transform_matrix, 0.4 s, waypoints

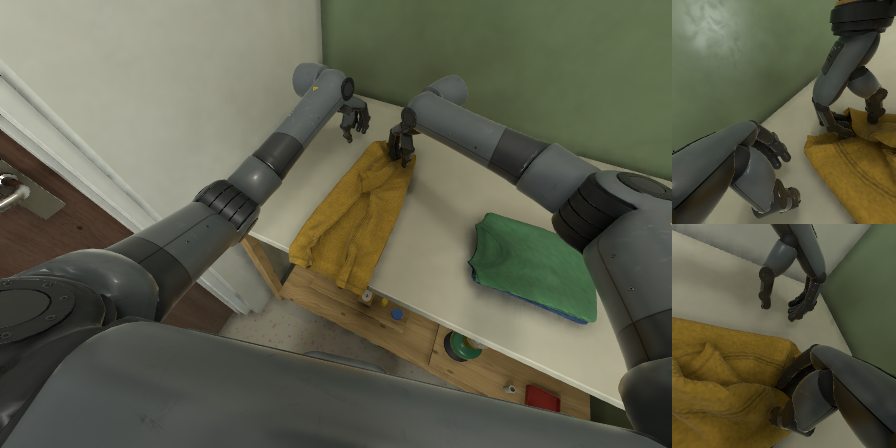R 700 -56 805, -19 -12 -97, 81 55 -23, 26, tips 17 27 124, 26 70 125, 6 69 125, -15 70 121. L 748 83 836, 0 -14 -99, -86 50 -7, 36, tips 17 -21 123, 26 -73 125, 6 -73 125, -15 -73 121. Base. Head 11 57. Camera 119 14 1330, 53 11 -84, 20 -98 0
right matrix: -0.561 0.805 -0.191 0.700 0.828 0.548 -0.123 -0.056 0.006 -0.227 -0.974 0.805; gripper: 0.026; thumb: 0.017 0.027 0.124; index: 0.026 0.070 0.125; middle: 0.006 0.069 0.125; ring: -0.015 0.070 0.121
left matrix: -0.503 -0.864 0.001 0.748 -0.856 0.498 -0.141 0.083 0.121 -0.071 -0.990 0.836; gripper: 0.036; thumb: 0.017 -0.021 0.123; index: 0.026 -0.073 0.125; middle: 0.006 -0.073 0.125; ring: -0.015 -0.073 0.121
base: 0.000 0.000 0.000
head: 0.200 1.002

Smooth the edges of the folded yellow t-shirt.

right matrix: -0.562 0.805 -0.191 0.700 0.827 0.548 -0.123 -0.056 0.006 -0.227 -0.974 0.806; gripper: 0.012; thumb: 0.017 0.034 0.124; index: 0.025 0.062 0.125; middle: 0.006 0.061 0.125; ring: -0.014 0.062 0.121
left gripper: 0.037; thumb: 0.017 -0.021 0.124
